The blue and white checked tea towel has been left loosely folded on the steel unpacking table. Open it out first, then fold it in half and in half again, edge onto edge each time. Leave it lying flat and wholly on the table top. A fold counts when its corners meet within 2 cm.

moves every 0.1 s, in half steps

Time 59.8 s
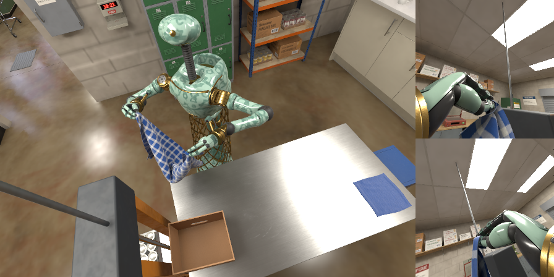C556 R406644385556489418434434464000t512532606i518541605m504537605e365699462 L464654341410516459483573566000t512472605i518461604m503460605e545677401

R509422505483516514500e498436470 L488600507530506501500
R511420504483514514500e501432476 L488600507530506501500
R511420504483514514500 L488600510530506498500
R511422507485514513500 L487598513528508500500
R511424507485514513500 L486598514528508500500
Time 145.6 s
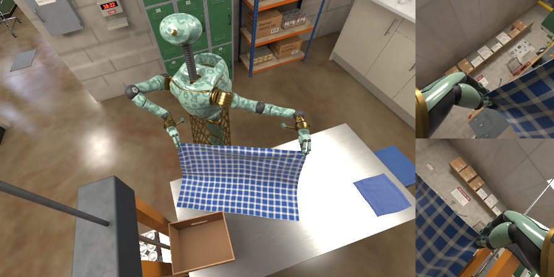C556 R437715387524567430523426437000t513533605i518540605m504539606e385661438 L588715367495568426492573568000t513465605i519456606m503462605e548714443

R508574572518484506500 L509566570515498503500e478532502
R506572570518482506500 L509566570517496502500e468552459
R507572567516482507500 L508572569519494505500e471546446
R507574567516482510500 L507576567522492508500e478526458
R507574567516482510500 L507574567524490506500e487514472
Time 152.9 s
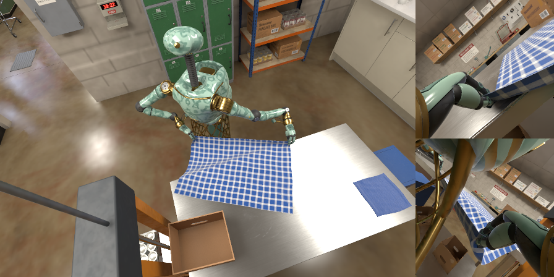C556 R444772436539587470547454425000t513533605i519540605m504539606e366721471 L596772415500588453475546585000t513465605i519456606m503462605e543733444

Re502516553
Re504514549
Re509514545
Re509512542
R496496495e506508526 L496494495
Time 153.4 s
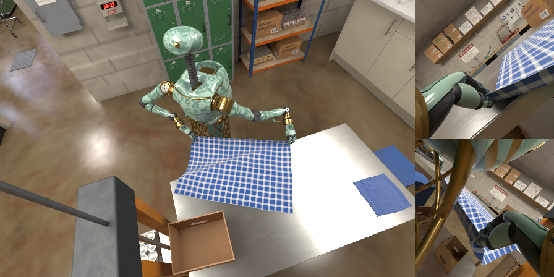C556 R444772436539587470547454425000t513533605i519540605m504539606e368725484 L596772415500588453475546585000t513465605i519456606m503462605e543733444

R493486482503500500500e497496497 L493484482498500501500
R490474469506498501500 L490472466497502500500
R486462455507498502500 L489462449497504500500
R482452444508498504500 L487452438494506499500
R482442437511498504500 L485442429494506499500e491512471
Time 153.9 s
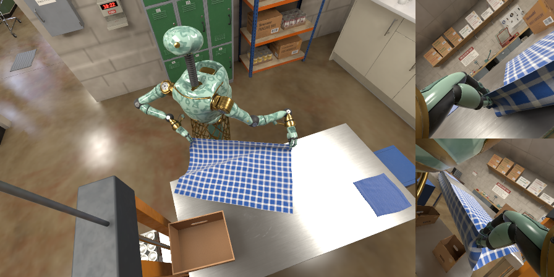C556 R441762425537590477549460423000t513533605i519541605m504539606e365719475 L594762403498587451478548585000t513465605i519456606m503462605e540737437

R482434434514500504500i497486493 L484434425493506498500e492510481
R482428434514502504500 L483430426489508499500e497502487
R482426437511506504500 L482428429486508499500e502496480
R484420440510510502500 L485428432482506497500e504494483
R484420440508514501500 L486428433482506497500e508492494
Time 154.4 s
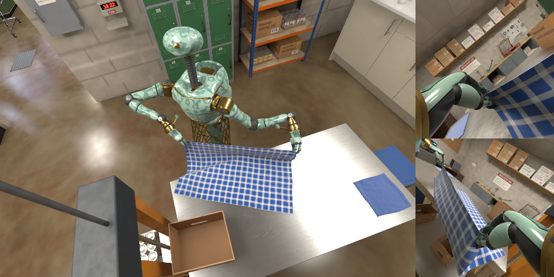C556 R437744408534593486547470417000t513534605i519541605m504540607e364692458 L589745383497582443483556581000t513465605i519456606m503462605e539738432

R484424440507516502500 L485432435485506497500e513488500
R485432442507518505500 L485438435487504497500e513486503
R485446442508522506500 L485450435492500496500e514486501
R487460443508528509500 L483464433499496496500e513486500
R487474443507530512500 L483474433505492496500e516480500
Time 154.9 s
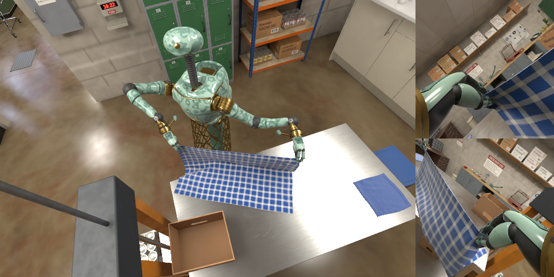C556 R433727390524596488529481406000t513534605i519542605m504540607e376668452 L585729362499579438486561578000t513465605i519456606m503462605e543734432

R487486443506532513500 L483486436509490495500e518476500
R485498445504534515500 L483498436512488495500e522470498
R485512445503534513500 L483512433516488497500e523466486
R487528443503534513500 L483526433520486499500
R488540445503534510500 L483536433523484499500
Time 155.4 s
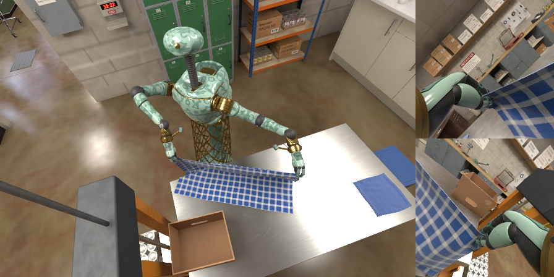C556 R429730373508599489499489401000t514534605i519542605m504540607e389665440 L580732343508588452478548585000t513465605i519456606m503462605e548726429

R488552445502532509500 L483544433524484501500e512462449
R487558451501530510500 L486550439521486501500e510454450
R488558461499524508500 L490548454517490502500e507454452
R491554471499518506500 L493542467514492504500e502458452
R493546480500514503500 L494536477511492504500e498460454
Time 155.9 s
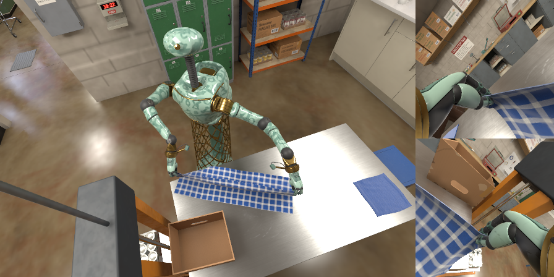C556 R426745360499599490477490403000t514534605i519542605m504540607e401676429 L577746327509595470468532589000t513465605i519456606m503462605e550716416

R494538487498510501500 L494528484510494502500e495460460
R495528491498508501500 L495520491e496466467
R496518495 L497510497503498500500
R498510501500502500500
R498502504
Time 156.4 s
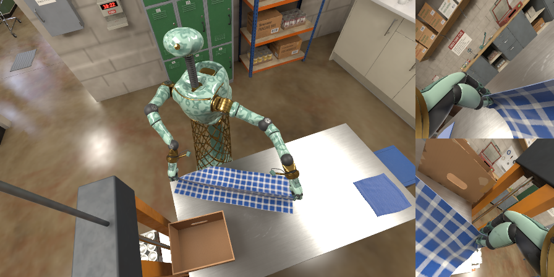C556 R425750357498599490472489404000t514534605i519542605m504540607e404682426 L577750324509596474466528590000t513464605i519456606m503462605e549709410

hold
hold
hold
hold
hold
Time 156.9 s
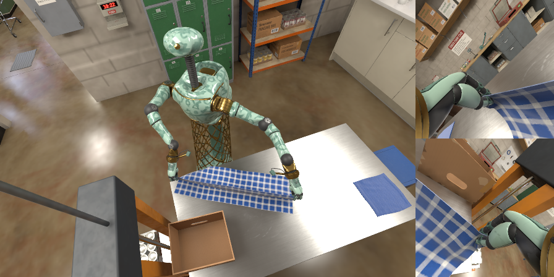C556 R425750357498599490472489404000t514534605i519542605m504540607e404682426 L577750324509596474466528590000t513464605i519456606m503462605e549709410

R498500507
hold
hold
hold
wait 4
R499508506e507518496 L495506509e498506494
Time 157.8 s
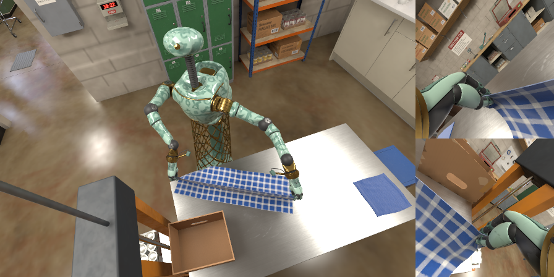C556 R425750357498599490472489404000t514534605i519542605m504540607e404682426 L577750324509596474466528590000t513464605i519456606m503462605e549709410

R499524506e507534496 L495522509e498522494
R498538504e507546496 L496536508e498534494
R498546504e507552496 L496542508e498540494
R499544506e505550496 L495540507e499542496
R499532506e504542499 L495530509e499536496
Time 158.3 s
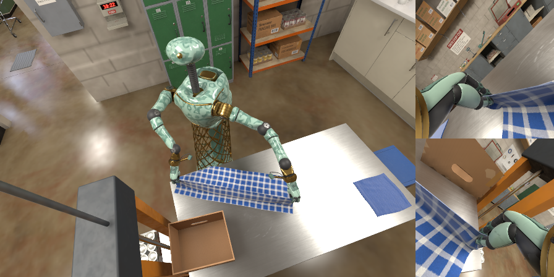C556 R425761357498599490472489404000t514534605i519542605m504540607e404692426 L577761324509596474466528590000t513464605i519456606m503462605e549718410

R497516505e506526498 L495512509e497520497
Re506512498 Le496504495
L496498511
L496498511
hold
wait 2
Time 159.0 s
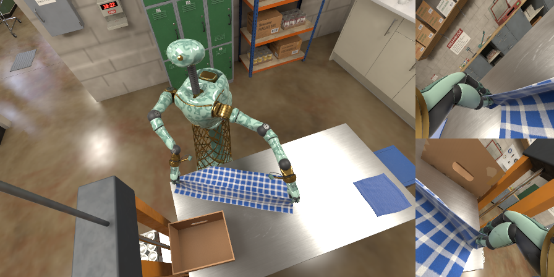C556 R425762357498599490472489404000t514534605i519542605m504540607e404695426 L577763324509596474466528590000t513464605i519456606m503462605e549721410

R499500506
hold
R500488513 L496486517
R503472519 L496472524
R505456527 L498456533
R507444536 L502442540
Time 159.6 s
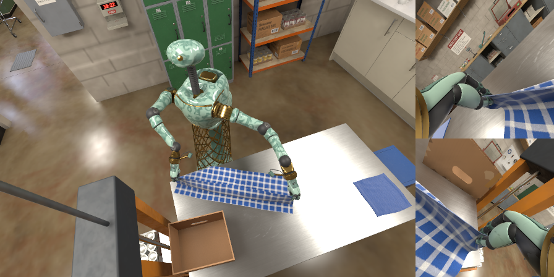C556 R426758359498599490472489404000t514534605i519542605m504540607e403689428 L577758326509596474466528590000t513464605i519456606m503462605e551723414

R506434542501502502500 L504430546
R507426546 L504422549
R509422552 L505422553
R509424555 L506424555
R510428559 L507428559
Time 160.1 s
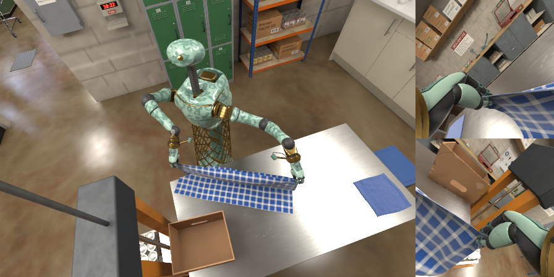C556 R429736373497599490472489405000t514534605i519542605m504540607e400674438 L580736341509596474466528590000t513465605i519456606m503462605e553724421

R513432562 L508430563
R514438567 L510436565e501496502
R512446568 L510446565
R511470566 L510470565
R513498565 L511496564
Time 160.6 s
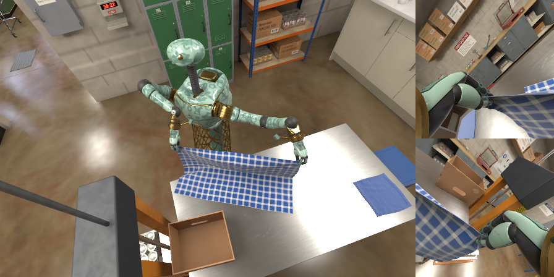C556 R433722390497599489472489405000t514534605i519542605m504540607e398663451 L583721358509596473466528590000t513465605i519456606m503462605e554724425

R510520559 L511520556
R509536552 L507538549
R508540540 L505538540
R506534532 L506532532
R501520520 L503518519
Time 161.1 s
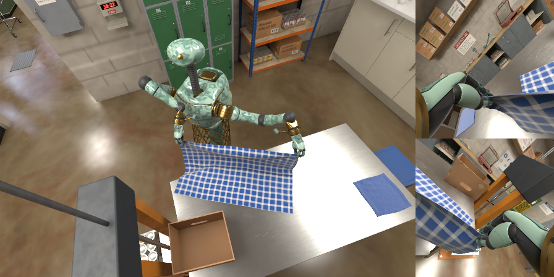C556 R435730403497599490472489405000t514534605i519542605m504540607e400661453 L586729370510596474466528590000t513465605i519456606m503462605e552732434

L499506508
hold
hold
hold
hold
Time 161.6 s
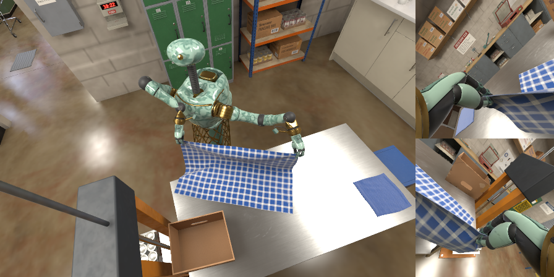C556 R435730403497599490472490405000t514534605i519542605m504540607e400661453 L586730371509596474466528590000t513465605i519456606m503462605e552732434

R501500504
hold
R500500503
R498500501
hold
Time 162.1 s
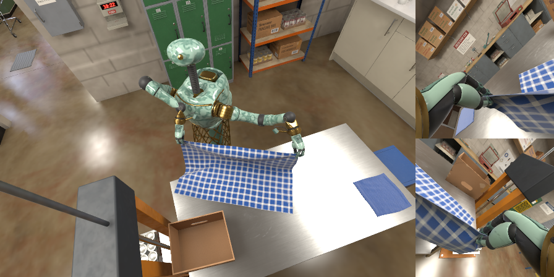C556 R436730403497599490472490405000t514534605i519542605m504540607e400661453 L586730371509596474466528590000t513465605i519456606m503462605e552732434

hold
hold
hold
hold
hold
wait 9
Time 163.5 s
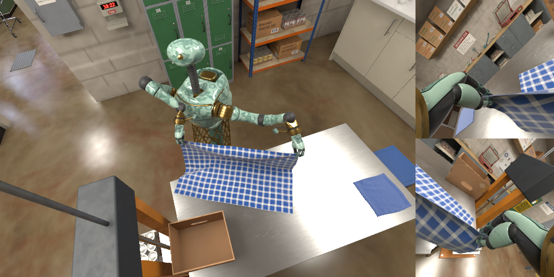C556 R436730403497599490472490405000t514534605i519542605m504540607e400661453 L586730371509596474466528590000t513465605i519456606m503462605e552732434

Le505490512
Le510478531
Le511470538
L498500504e509464536
Le507464533
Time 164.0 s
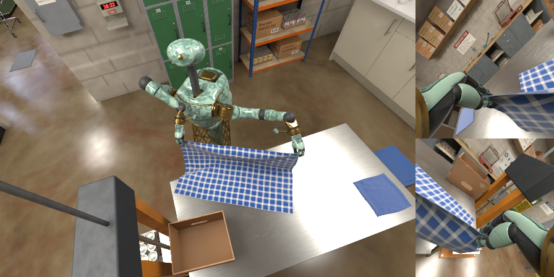C556 R436730403497599490472490405000t514534605i519542605m504540607e400661453 L586730371509596474466527590000t513465605i519456606m503462605e554726442

Le506462529
Le505458527
Le503452526
Le501454523
R497504500 L497504500e500464513
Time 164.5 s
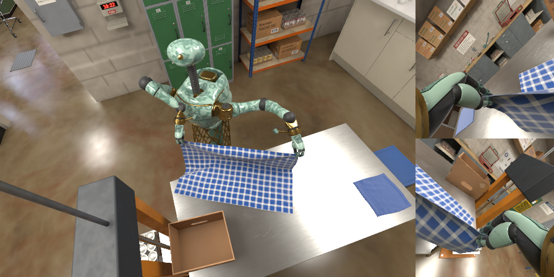C556 R436730403497599490472490405000t514534605i519542605m504540607e400661453 L586730371510596474466528590000t513465605i519456606m503462605e555714450

R495514488 L494514487e503480495
R493526472 L493524472e505502481
R489536459 L489536459
R487542451 L489544449
R485548448 L486546446e508496457
